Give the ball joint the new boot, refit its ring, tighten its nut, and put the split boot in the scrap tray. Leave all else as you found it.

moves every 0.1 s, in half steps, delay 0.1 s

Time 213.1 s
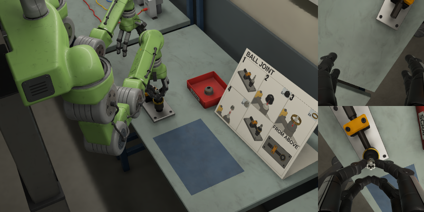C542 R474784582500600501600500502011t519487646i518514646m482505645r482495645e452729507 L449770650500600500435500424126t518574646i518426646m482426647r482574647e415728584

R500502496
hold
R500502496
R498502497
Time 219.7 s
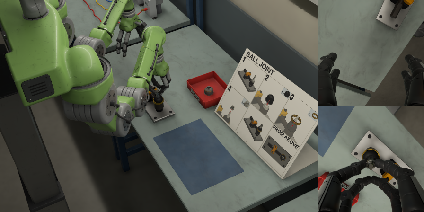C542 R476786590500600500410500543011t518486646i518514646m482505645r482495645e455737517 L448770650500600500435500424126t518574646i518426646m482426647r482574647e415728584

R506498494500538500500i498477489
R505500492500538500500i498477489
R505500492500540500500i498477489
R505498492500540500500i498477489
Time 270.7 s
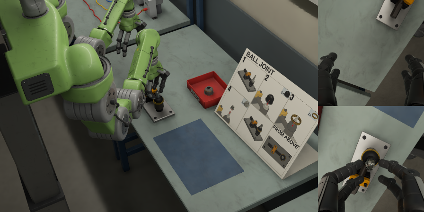C542 R470788589500600500443500418029t518478647i518522646m482522647r482477646e452737514 L449770650500600500435500424126t518574646i518426646m482426647r482574647e415728584

R496498483500410500500
R499498484500410500500
R502500484500412500500
R504500483500412500500
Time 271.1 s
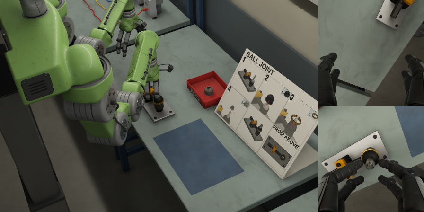C542 R469788586500600500506500400029t518478647i518522646m482522647r482477646e451736511 L449770650500600500435500424126t518574646i518426646m482426647r482574647e415728584

R505498485500410500500
R507498486500410500500
R509498487500410500500
R510498489500410500500
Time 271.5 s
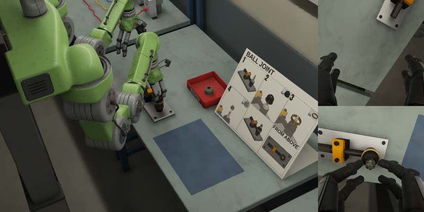C542 R470788583500600500565500424029t518478647i518522646m482522647r482477646e451735509 L449770650500600500435500424126t518574646i518426646m482426647r482574647e415728584

R510500489500412500500
R511498491500422500500
R510498494500436500500
R507496496500452500500
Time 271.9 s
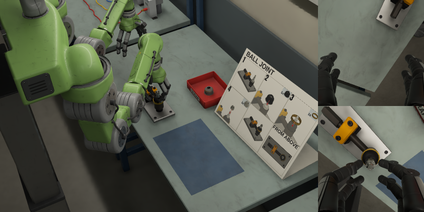C542 R473788581500600500598500482029t518478647i518522646m482522647r482477646e452733507 L449770650500600500435500424126t518574646i518426646m482426647r482574647e415728584

R505498497500466500500
R502498499500482500500
hold
R498498497
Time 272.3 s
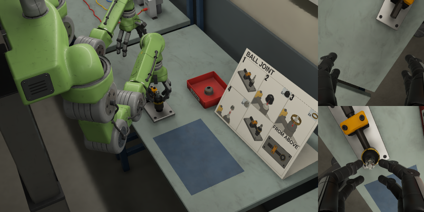C542 R474788581500600500600500502029t518478647i518522646m482522647r482477646e452732507 L449770650500600500435500424126t518574646i518426646m482426647r482574647e415728584

hold
Rt500503500i500498500m500497500r500502500
Rt500505499i500494499m500494499r500505499
R499498498t500513495i500482494m500482493r500518494
Rt500504500i500497500m500497500r500503500
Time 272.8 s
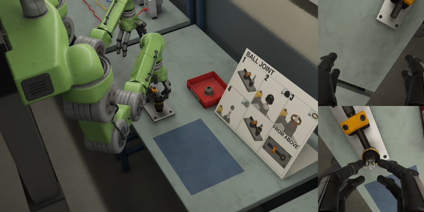C542 R474787581500600500600500502021t518482646i518519646m482518646r482481646e452732507 L449770650500600500435500424126t518574646i518426646m482426647r482574647e415728584

Rt500499502m500499502r500501502
Rt500496502i500504502m500502504r500498504
Ri500503501m500498501r500502501
Rm500495500r500505500
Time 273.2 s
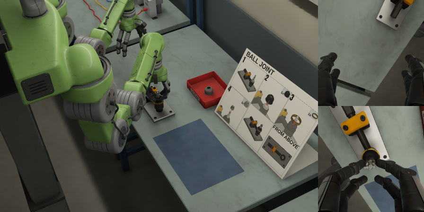C542 R474787581500600500600500502019t518482647i518518646m482514647r482485647e452732508 L449770650500600500435500424126t518574646i518426646m482426647r482574647e415728584

Rm500494500r500506500
Rm500495500r500505500
Rm500495500r500506500
Rt500502499i500498499m500497499r500504499
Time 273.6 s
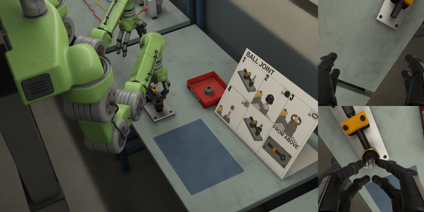C542 R474787581500600500600500502022t518481647i518519647m482508647r482491647e452732507 L449770650500600500435500424126t518574646i518426646m482426647r482574647e415728584

Rt500516494i500480492m500481490r500519490
Rt500503500i500498500m500497500r500503500
Rt501500500i500500501m500497499r500503499
Rt500512495i500482493m500480489r500521489
Rt500525486i500465479m500464474r500536474
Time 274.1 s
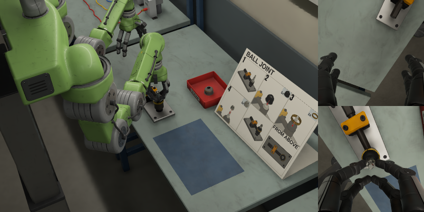C542 R474787581500600500600500502013t519485646i518514646m482505646r482494646e452732507 L449770650500600500435500424126t518574646i518426646m482426647r482574647e415728584

Rt500530482i500459472m500459466r500542466
hold
Rm500459467
hold
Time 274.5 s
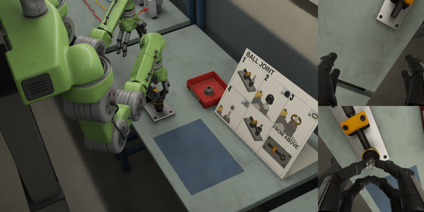C542 R474788581500600500600500503010t518487645i518513645m482504645r482495646e452732507 L449770650500600500435500424126t518574646i518426646m482426647r482574647e415728584

hold
R498496497502504499500
R496496498502512499500
R496496498500520500500
R494496499500526500500
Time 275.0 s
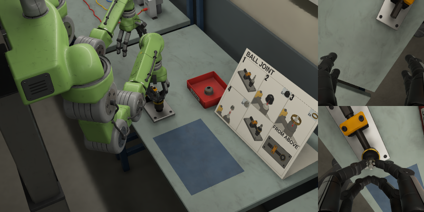C542 R474788581500600500600500497010t518487645i518513645m482504645r482495646e452733507 L449770650500600500435500424126t518574646i518426646m482426647r482574647e415728584

R494496499500528500500
R493496497500528500500
R494496499502528499500
R494496499502530499500
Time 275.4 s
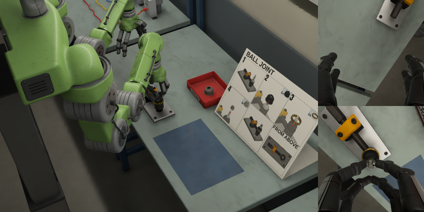C542 R473788581500600500597500477010t518487645i518513645m482504645r482495646e452733508 L449770650500600500435500424126t518574646i518426646m482426647r482574647e415728584

R494496499501530502500
R494496499501528502500
R494496499500528500500
R493496500502528499500
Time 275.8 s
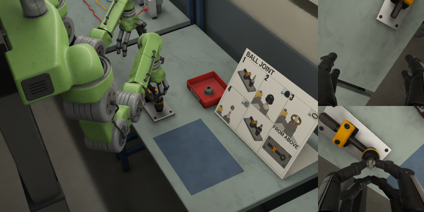C542 R472788582500600500590500457010t518487645i518513645m482504645r482495646e452734508 L449770650500600500435500424126t518574646i518426646m482426647r482574647e415728584

R493496500502528499500
R496496500500528500500
R496496500500528500500
R496496500502528499500
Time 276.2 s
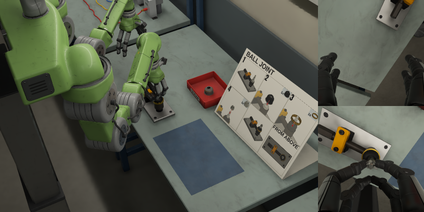C542 R471788583500600500578500437010t518487645i518513645m482504645r482495646e451735508 L449770650500600500435500424126t518574646i518426646m482426647r482574647e415728584

R496496500502528499500
R496496500500528500500
R496496500500528500500
R497496502500528500500
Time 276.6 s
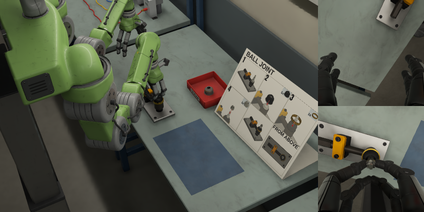C542 R470788583500600500565500424010t518487645i518513645m482504645r482495646e451735509 L449770650500600500435500424126t518574646i518426646m482426647r482574647e415728584

R497496502502530499500
R497496502502530499500t500528484i501459472
R497496502502528499500
R498496501500528500500
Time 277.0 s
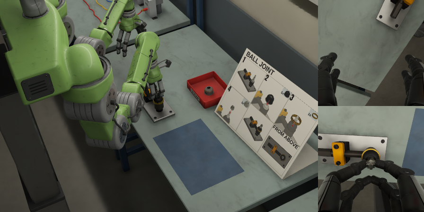C542 R469788584500600500547500412010t518487645i518513645m482504645r482495646e451736510 L449770650500600500435500424126t518574646i518426646m482426647r482574647e415728584

R499496503500528500500
R499496503500528500500
R499496503502528499500
R499496503502528499500
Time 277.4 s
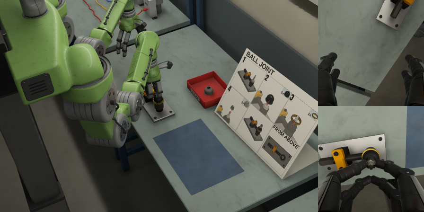C542 R469788585500600500526500403010t518487645i518513645m482504645r482495646e451736511 L448770650500600500435500424126t518574646i518426646m482426647r482574647e415728584

R499496503502528499500
R499496503500528500500
R498494501500528500500
R498494501502528499500
